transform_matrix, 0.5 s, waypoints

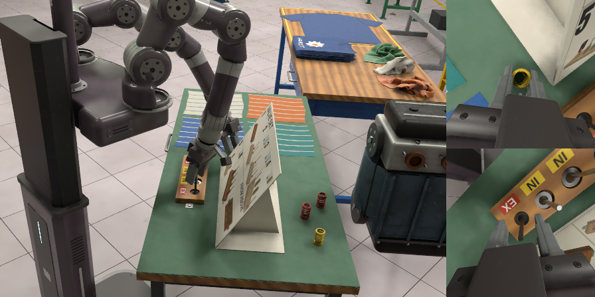R 221 -206 901, -7 25 -97, 97 25 0, 45. L 469 -136 854, 0 -55 -84, -100 1 0, 26. Base. Camera -600 -1136 1732, 61 61 -51, 73 -68 6
right matrix: -0.243 0.968 -0.068 0.221 0.935 0.252 0.251 -0.206 0.260 -0.002 -0.966 0.901; gripper: 0.045
left matrix: -0.010 -1.000 -0.003 0.469 -0.838 0.010 -0.546 -0.136 0.546 -0.003 -0.838 0.854; gripper: 0.026
base: 0.000 0.000 0.000

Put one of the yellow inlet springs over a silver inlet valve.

right matrix: -0.090 0.995 -0.036 0.230 0.977 0.096 0.193 -0.227 0.195 -0.017 -0.981 0.969
left matrix: -0.010 -1.000 -0.003 0.470 -0.838 0.010 -0.546 -0.135 0.546 -0.003 -0.838 0.888; gripper: 0.021
